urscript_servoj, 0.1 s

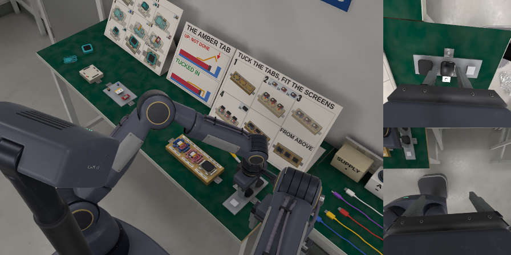R joints -22 -11 -8 107 -21 90 16, 302 -255 284, 0 0 -100, 0 -100 0, 110. L joints -19 62 19 73 -39 63 -41, 510 -62 26, 0 0 -100, -100 8 0, 46. Torso joints 456. Camera -81 -337 1085, 48 43 -76, 66 -75 0
servoj([-0.3816, -0.1950, -0.1328, 1.8628, -0.3646, 1.5642, 0.2714]) # right
rq_move(0) # right
servoj([-0.3356, 1.0837, 0.3375, 1.2826, -0.6816, 1.1067, -0.7199]) # left
rq_move(148) # left
set_torso([0.456])

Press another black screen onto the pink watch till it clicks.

servoj([-0.3362, 1.0844, 0.3372, 1.2810, -0.6810, 1.1082, -0.7205]) # left
rq_move(185) # left
